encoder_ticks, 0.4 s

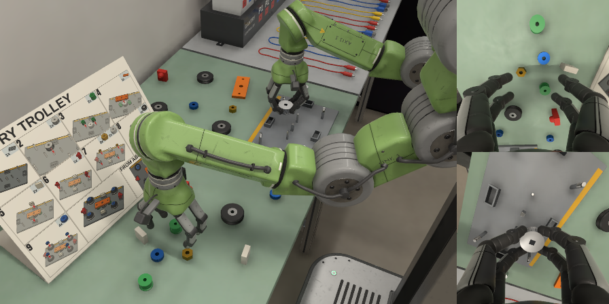R joints -10 -26 49 85 127 138 107, 405 -140 67, 1 -1 -100, 86 51 0, 16, tips 19 -16 145, 18 15 145, -18 14 145, -18 -16 145. L joints 22 -7 44 70 127 139 -79, 461 350 75, -1 -2 -100, 100 -7 -1, 75, tips 18 49 147, 18 -41 147, -18 -41 147, -18 41 147. Torso joints 813. Base. Camera 139 765 785, 31 -65 -69, -90 -44 0
1929,1757,2600,3020,3490,3618,3269,16,19,-16,145,18,15,145,-18,14,145,-18,-16,145,2301,1974,2546,2847,3499,3630,1146,75,18,49,147,18,-41,147,-18,-41,147,-18,41,147,813,0,0,2048

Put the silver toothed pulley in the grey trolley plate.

1867,1719,2571,3083,3495,3622,3389,0,17,3,136,21,-15,129,-15,-12,132,-15,15,127,2391,2125,2429,2776,3552,3545,1358,48,18,33,147,18,-29,147,-18,-28,147,-18,30,147,813,0,0,2048
